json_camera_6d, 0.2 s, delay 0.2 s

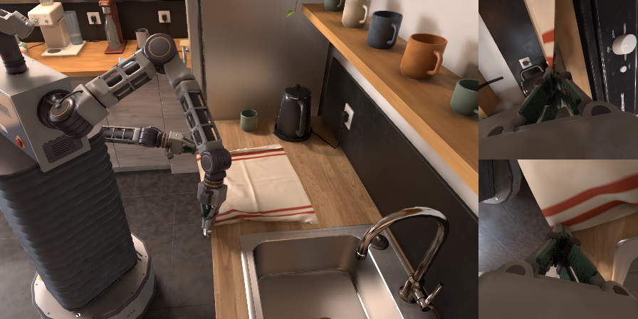R -103 212 1158, -13 90 41, 87 31 -39, 0. L -164 -46 1493, 96 21 16, -26 77 58, 2. Camera 898, 1 -79 -61
{"right": {"position": [-0.103, 0.212, 1.158], "rotation": [0.478, -0.307, 0.823, 0.868, 0.308, -0.390], "gripper": 0.000}, "left": {"position": [-0.164, -0.046, 1.493], "rotation": [0.006, 0.606, -0.795, -0.264, 0.768, 0.584], "gripper": 0.002}}

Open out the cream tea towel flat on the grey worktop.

{"right": {"position": [-0.106, 0.208, 1.153], "rotation": [0.515, -0.299, 0.803, 0.845, 0.332, -0.419], "gripper": 0.000}, "left": {"position": [-0.164, -0.046, 1.493], "rotation": [0.006, 0.607, -0.795, -0.265, 0.767, 0.584], "gripper": 0.000}}
